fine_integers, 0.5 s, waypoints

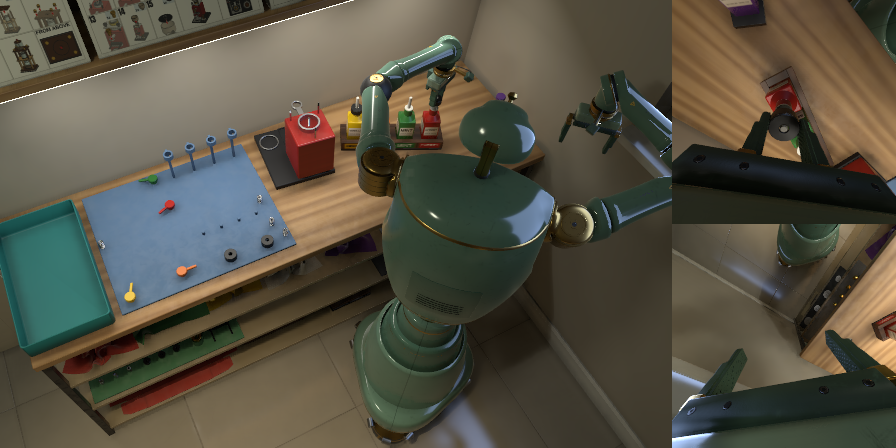R 397 -261 1186, 0 0 -100, 0 100 0, 110. L 601 181 1008, 0 0 -100, -95 31 0, 38. Base. Camera -911 81 2451, 53 15 -83, 32 -95 4
39691,-26068,118581,1,31408,-36,11000,60116,18119,100758,-18434,25384,-15,3800,0,0,0

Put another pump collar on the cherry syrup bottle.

39673,-26060,118587,1,31408,-33,11000,60079,18142,97543,-18433,25386,-12,2798,-1,2,0
